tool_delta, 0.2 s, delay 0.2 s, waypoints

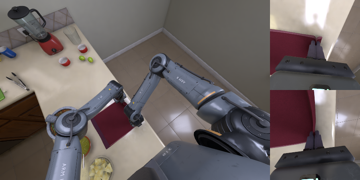R 11 821 50, 0 100 0, 82 0 58, 7. L -118 821 221, 0 100 0, 82 -1 57, 5. Base. Camera 838, 0 93 36, 100 0 0

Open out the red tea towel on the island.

R510492406500500500498 L510492407501500499495 B500500500
